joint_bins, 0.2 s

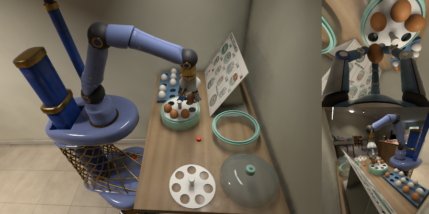R joints 16 24 18 95 9 62 -135, 529 43 149, 1 26 -97, -65 74 19, 37, tips 0 -26 146, 23 13 146, -23 13 147. Torso joints 454. Base. Camera 582 -702 780, -20 71 -67, 98 15 -13

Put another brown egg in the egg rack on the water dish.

128 132 128 133 128 120 126 39 128 128 128 128 128 128 128 128 128 128 128 128 128
